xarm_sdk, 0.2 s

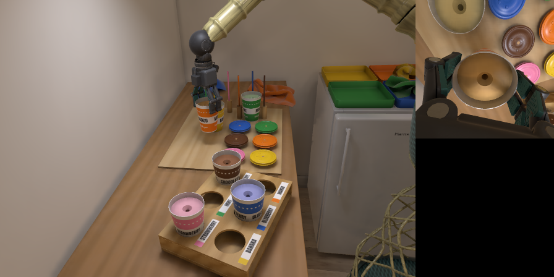R 831 -182 970, 0 0 -100, -79 62 0, 85. Camera 555 854 1438, 23 -84 -49, -97 -22 -8
arm.set_servo_cartesian([830.6, -181.8, 970.4, 179.9, 0.1, -128.1])
arm.set_gripper_position(643)

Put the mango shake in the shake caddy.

arm.set_servo_cartesian([831.1, -181.0, 1012.5, 179.8, 0.0, -128.1])
arm.set_gripper_position(600)
